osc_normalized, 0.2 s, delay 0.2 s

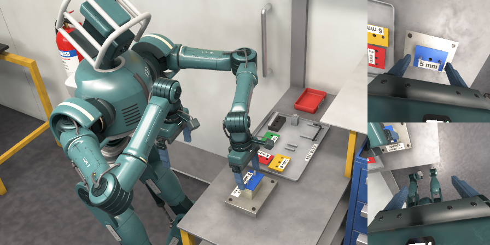R 329 -127 258, 0 0 -100, 0 -100 0, 110. L 481 16 84, 13 -1 -99, -8 -100 0, 87. Base. Camera 936 -938 1117, -46 65 -60, 86 49 -12

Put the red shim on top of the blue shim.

[0.000, 0.000, 0.000, 0.000, 0.000, 0.000, -1.00, -0.014, 0.074, 0.114, 0.004, 0.018, -0.009, -0.58, 0.000, 0.000, 0.000]
